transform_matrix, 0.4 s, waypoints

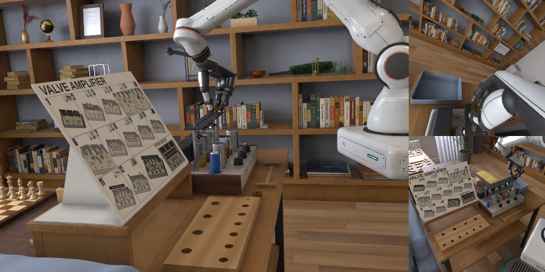R 505 -403 993, 0 -1 -100, -77 -64 0, 16, tips 22 47 176, 34 84 177, 8 84 177, -14 61 79, -31 59 72. Base. Camera 700 1028 1178, -10 -98 -20, -99 12 -6
matrix: 0.643 -0.766 0.005 0.505 -0.766 -0.643 -0.013 -0.403 0.013 0.005 -1.000 0.993; gripper: 0.016; thumb: 0.022 0.047 0.176; index: 0.034 0.084 0.177; middle: 0.008 0.084 0.177; ring: -0.014 0.061 0.079; little: -0.031 0.059 0.072
base: 0.000 0.000 0.000

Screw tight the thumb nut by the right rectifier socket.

matrix: 0.182 -0.983 0.000 0.504 -0.983 -0.182 0.002 -0.403 -0.002 -0.001 -1.000 0.993; gripper: 0.001; thumb: 0.024 0.075 0.166; index: 0.031 0.072 0.173; middle: 0.008 0.074 0.172; ring: -0.015 0.061 0.079; little: -0.030 0.059 0.073
